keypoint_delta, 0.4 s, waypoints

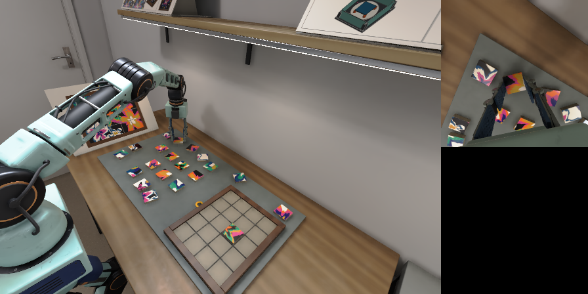R -180 563 907, 0 100 0, 100 0 -1, 48. Base. Camera 598, 3 56 83, 100 -6 0

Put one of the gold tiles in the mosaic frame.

R507469490508501501493501499
